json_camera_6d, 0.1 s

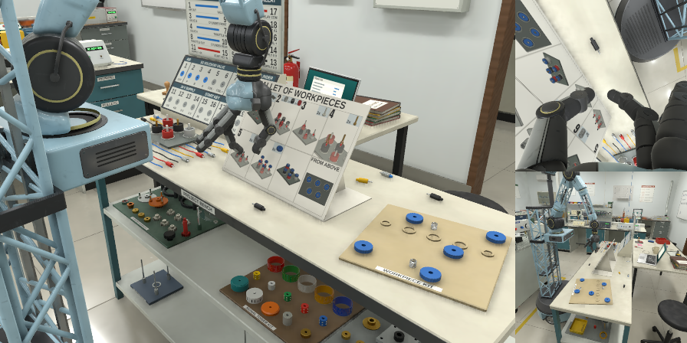R -26 -67 1184, -3 91 41, -99 4 -15, 22, tips 0 -24 176, 30 123 159, 0 21 178, -30 122 159. Base. Camera 566, -1 -91 -41
{"arm": {"position": [-0.026, -0.067, 1.184], "rotation": [0.156, 0.407, -0.900, -0.987, 0.040, -0.153], "gripper": 0.022, "thumb": [0.000, -0.024, 0.176], "index": [0.030, 0.123, 0.159], "middle": [0.000, 0.021, 0.178], "ring": [-0.030, 0.122, 0.159]}, "base": [0.000, 0.000, 0.000]}

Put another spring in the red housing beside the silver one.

{"arm": {"position": [0.026, -0.048, 1.141], "rotation": [0.139, 0.400, -0.906, -0.990, 0.031, -0.138], "gripper": 0.022, "thumb": [0.000, -0.024, 0.176], "index": [0.030, 0.125, 0.156], "middle": [0.000, 0.021, 0.178], "ring": [-0.030, 0.125, 0.156]}, "base": [0.000, 0.000, 0.000]}
